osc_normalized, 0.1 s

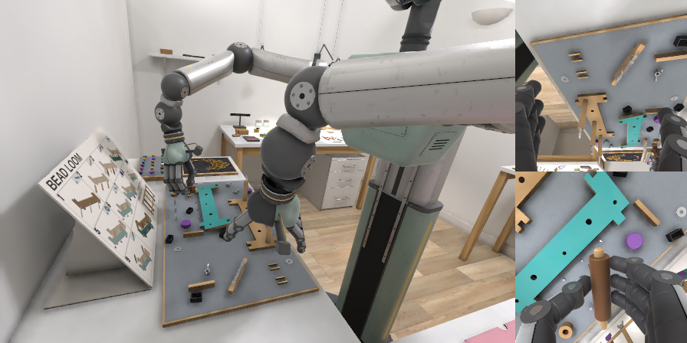R 592 -253 103, -15 22 -96, 75 66 3, 17, tips 0 -18 145, 23 17 146, 0 17 147, -23 16 147. L 499 104 147, -15 -38 -91, 93 -36 0, 126, tips 0 76 145, 23 -74 147, 0 -74 147, -23 -74 147. Camera 720 466 456, -43 -82 -37, -90 43 9

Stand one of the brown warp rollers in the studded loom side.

[-0.006, 0.004, 0.031, -0.005, -0.066, 0.031, 0.97, 0.000, 0.000, 0.000, 0.000, 0.000, 0.000, 0.000, 0.000, 0.000, 0.000, 0.000, 0.000, 0.000, 0.000, 0.000, 0.000, 0.000, 0.000, -1.00, 0.000, 0.000, 0.000, 0.000, 0.000, 0.000, 0.000, 0.000, 0.000, 0.000, 0.000, 0.000]
